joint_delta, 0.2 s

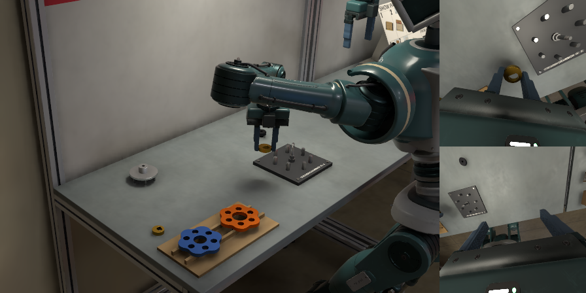R joints 126 52 -91 116 -57 105 -112, 339 -200 331, -1 -1 -100, 0 -100 1, 110. L joints 110 54 -116 129 93 -75 26, 350 202 107, 1 0 -100, -71 -70 -1, 36. Torso joints 377. Base. Camera -495 1285 818, 61 -65 -46, -72 -69 3

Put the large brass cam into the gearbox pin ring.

L494454510494506510363464 B500500500
